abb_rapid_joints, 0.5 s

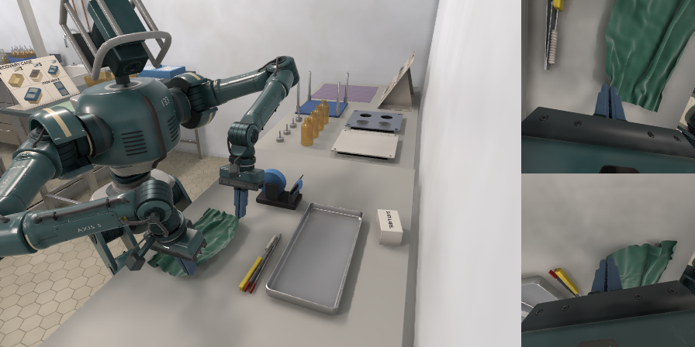R joints 79 49 -77 102 96 -87 -53, 452 -179 923, -6 24 -97, -97 -26 0, 2. L joints 110 30 -113 114 -81 57 5, 401 42 923, 7 -24 -97, -96 -27 0, 2. Torso joints 355. Base. Camera 933 -485 1440, -57 67 -48, 77 63 -5
T_ROB_R: MoveAbsJ [79.4,49.2,-77.1,102.0,95.8,-87.3,-53.2], vmax, fine, tool0;
T_ROB_R: g_MoveTo 1.7;
T_ROB_L: MoveAbsJ [109.6,30.1,-113.2,114.4,-80.8,57.3,5.1], vmax, fine, tool0;
T_ROB_L: g_MoveTo 2.0;
Set_torso [355.0];
Set_base [0.0,0.0,0.0];

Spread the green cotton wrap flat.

T_ROB_R: MoveAbsJ [85.0,52.8,-74.6,109.0,101.1,-92.8,-47.9], vmax, fine, tool0;
T_ROB_R: g_MoveTo 3.3;
T_ROB_L: MoveAbsJ [116.2,30.8,-107.7,120.5,-74.4,62.8,9.8], vmax, fine, tool0;
T_ROB_L: g_MoveTo 3.4;
Set_torso [357.1];
